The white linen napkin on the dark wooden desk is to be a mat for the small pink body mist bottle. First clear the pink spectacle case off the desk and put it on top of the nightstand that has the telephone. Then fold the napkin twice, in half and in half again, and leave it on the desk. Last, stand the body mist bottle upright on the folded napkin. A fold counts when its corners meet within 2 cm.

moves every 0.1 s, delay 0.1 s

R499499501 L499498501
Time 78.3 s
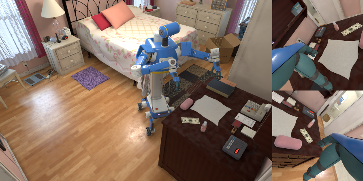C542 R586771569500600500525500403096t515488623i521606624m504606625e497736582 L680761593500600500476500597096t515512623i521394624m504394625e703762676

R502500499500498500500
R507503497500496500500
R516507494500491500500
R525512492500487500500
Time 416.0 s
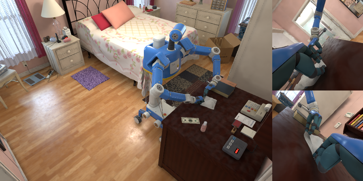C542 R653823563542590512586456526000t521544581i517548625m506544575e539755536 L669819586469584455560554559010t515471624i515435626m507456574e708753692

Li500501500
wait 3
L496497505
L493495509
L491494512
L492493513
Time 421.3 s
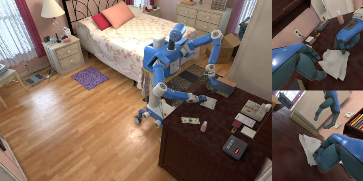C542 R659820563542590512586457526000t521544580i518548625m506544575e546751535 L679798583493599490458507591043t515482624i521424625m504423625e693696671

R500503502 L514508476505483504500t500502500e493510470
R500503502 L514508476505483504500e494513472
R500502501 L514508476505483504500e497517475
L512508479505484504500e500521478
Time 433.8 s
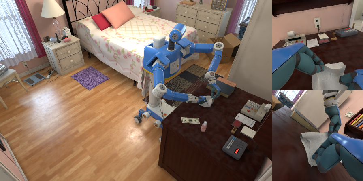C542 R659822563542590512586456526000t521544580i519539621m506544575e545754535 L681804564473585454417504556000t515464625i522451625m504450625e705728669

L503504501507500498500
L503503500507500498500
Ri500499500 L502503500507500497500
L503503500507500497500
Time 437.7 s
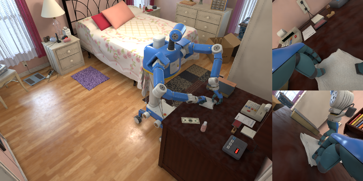C542 R659822563542590512586456526000t521544580i519539621m506544575e545754535 L689819564486599497424491565026t515474624i521433625m504432625e694722649

L501475503499500501500
R500498502 L502475506498500502500
R500496502i500499500 L503478509496500503500
R500494502 L504484515493500505500
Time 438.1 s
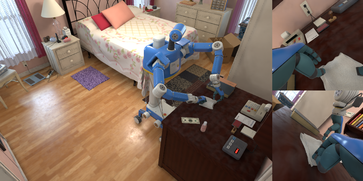C542 R659822563542590512586457526000t521544580i519539620m506544575e545754535 L690810566484599495424491565026t515474624i521433625m504432625e696718653

R500493502i500501501 L506490522490501507500e515498535
R500492502i499507503 L507494528487502509500e519504547
R500492502i498508504 L508497532485502511500e520512554
R501491502 L508498534484502511500e518519559
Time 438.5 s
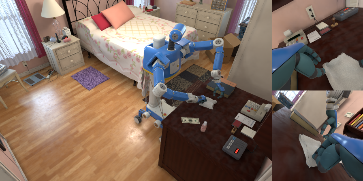C542 R658820563542590512586456526000t521544580i518543622m506544575e545751535 L692806574474595481426493567026t515474624i521433625m504432625e702716668

R501488501 L508499535483502512500e514523561
R501482500 L507499533484502511500e509524558
R501474498e496489499 L507500532485501511500e504525552
R501469497e496488500 L505500527487501509500
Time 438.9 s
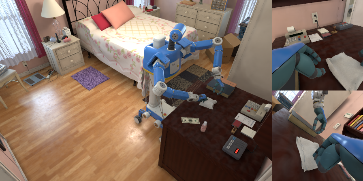C542 R659815562542590512586457526000t521544580i517547624m506544575e545748535 L694806586459583461429497570026t515474624i521433625m504432625e707725692

R501467496e496488500 L504500520490501507500
R500471497e496489500 L502499512494501504500
R500479498e497494500
R500486498e499497500 L499498501
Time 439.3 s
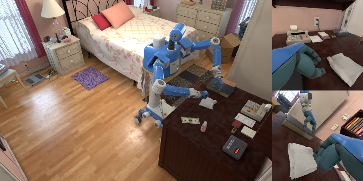C542 R659803561542590512586457526000t521544580i517547624m506544575e543743535 L696806594452573452430500571026t515474624i521433625m504432625e707732707

hold
R499497501
hold
hold
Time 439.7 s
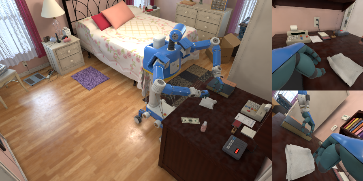C542 R660801560542590512586457526000t521544580i517547624m506544575e542741535 L696806593452573452430500571026t515474624i521433625m504432625e707732707

hold
hold
L499498500
hold
L499498500
hold
L499499500
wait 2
Rt500500506i499508502m500500502
Rt498493527i499526505m499502519
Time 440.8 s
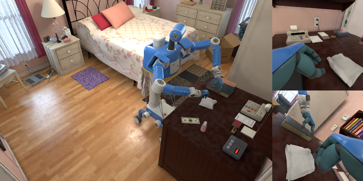C542 R660801560542590512586457526000t521544580i517547624m506544575e542741535 L696806593452573452430500571026t515474624i521433625m504432625e707732707

Rt496470542i500543503m498522541
Rt495452536i504547498m498547546
Rt496451517i505534495m499559530
Rt498470502m500538510
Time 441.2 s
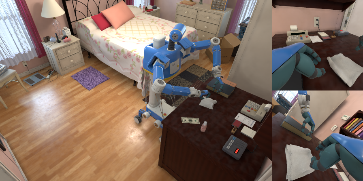C542 R660801560542590512586457526040t517520622i517588628m504562615e542741535 L696806593452573452430500571026t515474624i521433625m504432625e707732707

Rt499486497m500522500
Rm500508499
hold
hold
